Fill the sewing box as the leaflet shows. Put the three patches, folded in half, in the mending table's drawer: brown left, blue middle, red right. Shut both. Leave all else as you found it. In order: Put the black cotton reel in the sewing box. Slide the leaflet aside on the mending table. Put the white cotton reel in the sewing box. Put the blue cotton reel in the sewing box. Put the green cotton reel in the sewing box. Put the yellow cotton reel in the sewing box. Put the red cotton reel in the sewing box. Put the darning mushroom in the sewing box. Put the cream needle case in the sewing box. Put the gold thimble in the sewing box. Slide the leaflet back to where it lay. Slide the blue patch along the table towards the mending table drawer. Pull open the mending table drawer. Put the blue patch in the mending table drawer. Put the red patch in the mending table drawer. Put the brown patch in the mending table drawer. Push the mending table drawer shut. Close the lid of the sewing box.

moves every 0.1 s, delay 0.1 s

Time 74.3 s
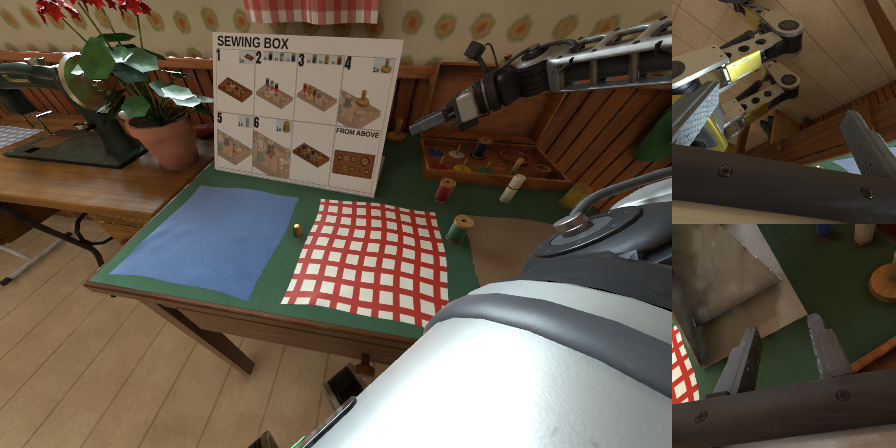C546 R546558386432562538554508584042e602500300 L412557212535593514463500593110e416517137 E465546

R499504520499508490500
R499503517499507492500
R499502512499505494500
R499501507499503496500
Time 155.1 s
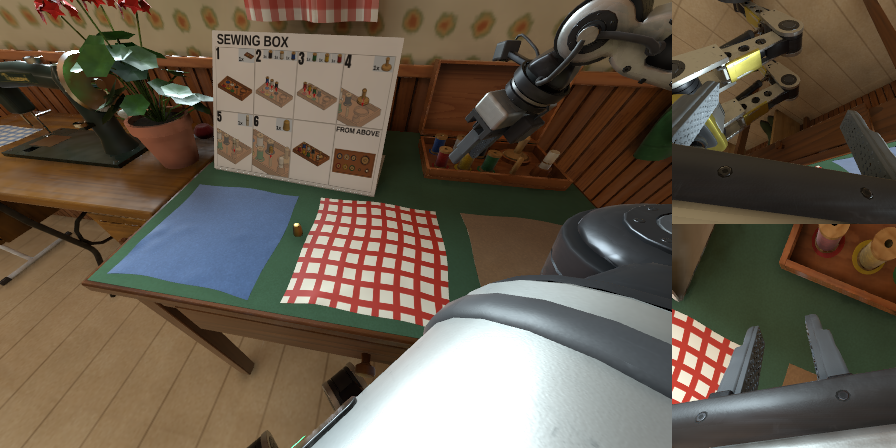C546 R560558351483592536590500544038e617519277 L412557212535593514463500593110e416517137 E465546

R458507492498492499500
R457507493498492499500
R457507492498492499500
R458507491498492499504
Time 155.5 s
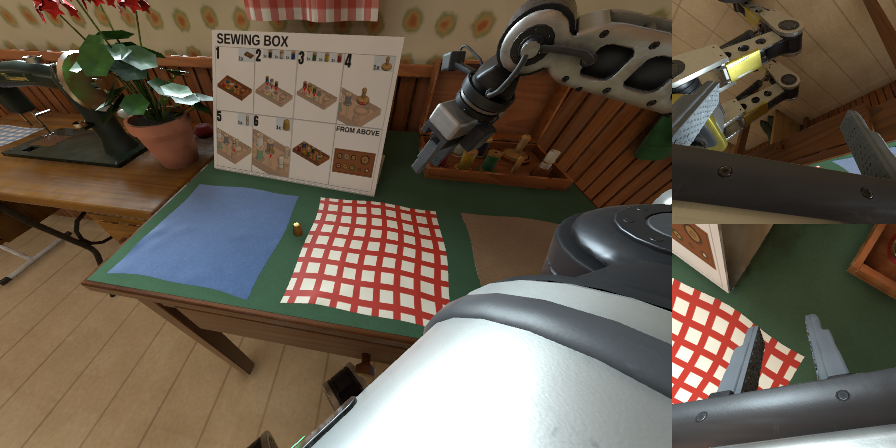C546 R539561346480593530583500556038e612523295 L412556212535593514463500593110e416517137 E465546

R458508492499492500500
R458508493499492500500
R459507491499493499500
R460506489499495499500
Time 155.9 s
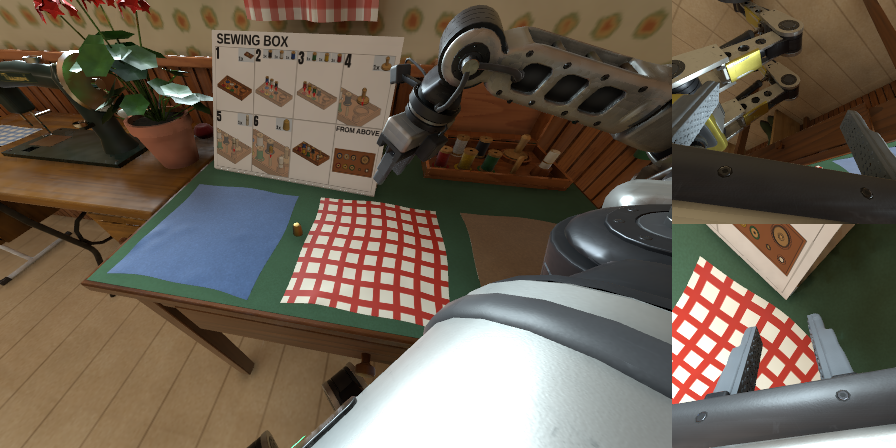C546 R522564343478594526576500565042e604528308 L412556212535593514463500593110e416517137 E465546

R460505487e463516536
R459504486500499500503
R459504484
R460505482
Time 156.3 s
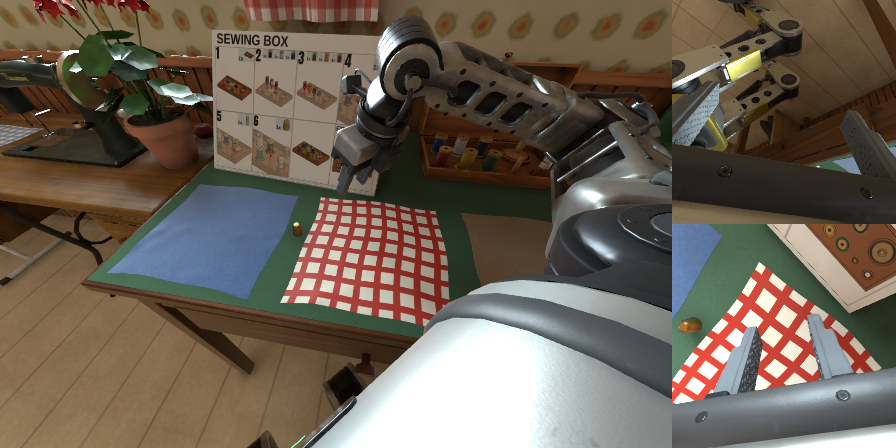C546 R502566336478594525574500567045e583538328 L412556212535593514463500593110e416517137 E465546

R462506481500500500496
R465507480
R470508478
R476508479e469502508
